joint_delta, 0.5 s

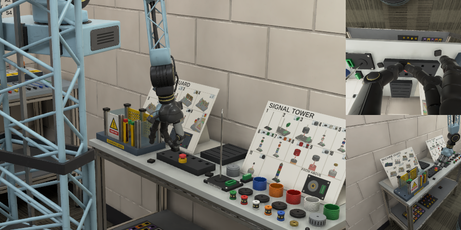R joints -5 72 -13 117 -23 -21 -44, 571 -85 121, 18 -7 -98, 37 93 0, 2, tips 0 -12 175, 30 99 175, 0 13 178, -30 99 175. Torso joints 850. Camera -1179 -1018 802, 85 45 -28, 47 -88 0

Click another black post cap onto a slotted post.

R392414534482559620550498t500510495i500498501m500483492r500498501
